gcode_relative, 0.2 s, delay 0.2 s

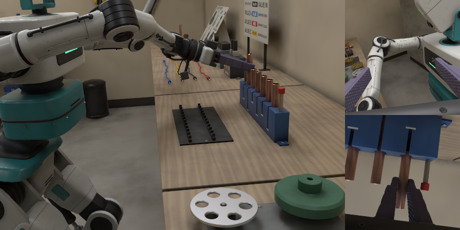R 678 128 137, 93 16 -34, -17 98 0, 18. L 329 176 389, -26 -94 -21, -96 27 -1, 128. Camera 566 -1045 372, -12 94 -32, 99 10 -6

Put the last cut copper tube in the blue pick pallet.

T1 G91 G1 X0.0 Y-0.1 Z-11.0 A0.0 B0.0 C0.0 S0.2
